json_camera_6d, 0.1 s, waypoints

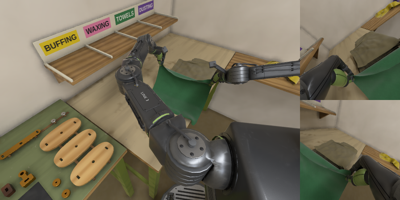R 326 -91 789, -23 47 85, 40 -75 52, 0, tips 15 39 126, 17 51 125, 6 45 63, -10 43 56, -22 42 51. L 72 -227 913, 12 62 78, -58 68 -45, 0, tips 14 -38 125, 17 -49 125, 6 -45 63, -10 -43 56, -22 -42 51. Base. Camera 664, 0 -68 -73
{"right": {"position": [0.326, -0.091, 0.789], "rotation": [-0.886, -0.463, 0.014, 0.401, -0.753, 0.522], "gripper": 0.000, "thumb": [0.015, 0.039, 0.126], "index": [0.017, 0.051, 0.125], "middle": [0.006, 0.045, 0.063], "ring": [-0.010, 0.043, 0.056], "little": [-0.022, 0.042, 0.051]}, "left": {"position": [0.072, -0.227, 0.913], "rotation": [0.804, 0.399, -0.441, -0.583, 0.676, -0.450], "gripper": 0.000, "thumb": [0.014, -0.038, 0.125], "index": [0.017, -0.049, 0.125], "middle": [0.006, -0.045, 0.063], "ring": [-0.010, -0.043, 0.056], "little": [-0.022, -0.042, 0.051]}, "base": [0.000, 0.000, 0.000]}

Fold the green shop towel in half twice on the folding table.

{"right": {"position": [0.323, -0.089, 0.780], "rotation": [-0.888, -0.460, 0.013, 0.401, -0.758, 0.515], "gripper": 0.000, "thumb": [0.016, 0.055, 0.120], "index": [0.019, 0.038, 0.121], "middle": [0.006, 0.045, 0.063], "ring": [-0.011, 0.043, 0.056], "little": [-0.021, 0.042, 0.051]}, "left": {"position": [0.069, -0.226, 0.905], "rotation": [0.804, 0.402, -0.438, -0.583, 0.678, -0.448], "gripper": 0.000, "thumb": [0.016, -0.055, 0.120], "index": [0.019, -0.037, 0.119], "middle": [0.006, -0.045, 0.064], "ring": [-0.011, -0.043, 0.056], "little": [-0.021, -0.042, 0.051]}, "base": [0.002, -0.001, 0.001]}
